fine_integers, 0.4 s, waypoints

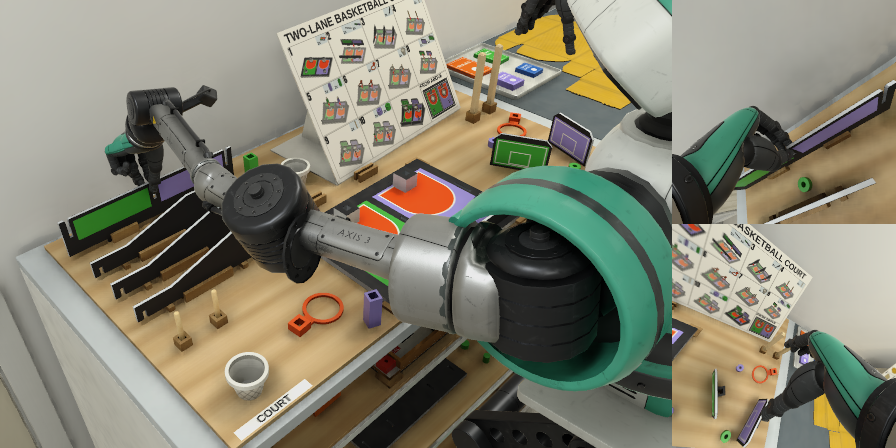R 428 -445 253, 0 0 -100, 99 -17 0, 96, tips 15 -12 123, 21 106 124, 4 106 125, -13 107 122, -28 104 102. L 756 226 83, 0 0 -100, -100 0 0, 0, tips 15 -39 124, 21 -52 124, 5 -54 125, -10 -40 66, -22 -40 59. Base. Camera -119 619 707, 57 -54 -62, -69 -72 0
42818,-44540,25253,-23961,-20238,-1,9600,1495,-1195,12309,2112,10564,12424,394,10618,12530,-1255,10668,12163,-2816,10435,10223,75627,22617,8316,22267,-22157,5,0,1508,-3939,12446,2094,-5193,12449,452,-5396,12507,-968,-4047,6619,-2160,-3950,5932,0,0,0

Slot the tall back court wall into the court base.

42808,-44543,25258,-23961,-20238,-3,9600,1493,-1193,12310,2112,10562,12425,394,10616,12531,-1256,10666,12164,-2816,10434,10224,75507,22526,10733,22263,-22162,8,0,1440,-4183,12400,2005,-5062,12409,448,-5423,12520,-969,-4046,6628,-2072,-3952,5892,18,10,1
